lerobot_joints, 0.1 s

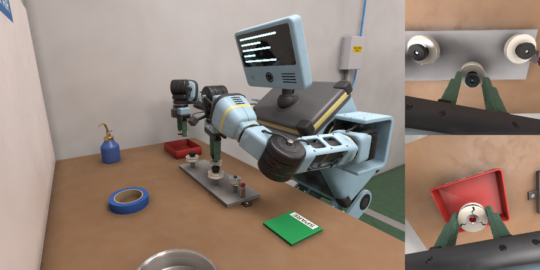R joints 145 58 -84 106 -74 108 -130, 485 -311 946, 0 1 -100, -1 100 1, 48. L joints 127 8 -63 93 92 -116 -104, 473 -2 932, 0 -1 -100, -17 -99 1, 38. Torso joints 251. Base. Camera 843 721 1223, -39 -88 -26, -91 41 -3
{"right_j1.pos": 144.5, "right_j2.pos": 58.3, "right_j3.pos": -83.6, "right_j4.pos": 106.2, "right_j5.pos": -73.9, "right_j6.pos": 107.6, "right_j7.pos": -129.6, "right_grip.pos": 44, "left_j1.pos": 126.7, "left_j2.pos": 7.8, "left_j3.pos": -63.3, "left_j4.pos": 93.3, "left_j5.pos": 91.7, "left_j6.pos": -116.3, "left_j7.pos": -103.9, "left_grip.pos": 34, "t1.pos": 250.6, "forward.pos": 0.0, "left.pos": 0.0, "turn_left.pos": 0.0}

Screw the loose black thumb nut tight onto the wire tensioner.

{"right_j1.pos": 144.5, "right_j2.pos": 58.3, "right_j3.pos": -83.6, "right_j4.pos": 106.2, "right_j5.pos": -73.9, "right_j6.pos": 107.7, "right_j7.pos": -129.6, "right_grip.pos": 39, "left_j1.pos": 126.7, "left_j2.pos": 7.8, "left_j3.pos": -63.4, "left_j4.pos": 93.4, "left_j5.pos": 91.7, "left_j6.pos": -116.3, "left_j7.pos": -88.9, "left_grip.pos": 34, "t1.pos": 250.7, "forward.pos": -0.1, "left.pos": 0.0, "turn_left.pos": 0.0}
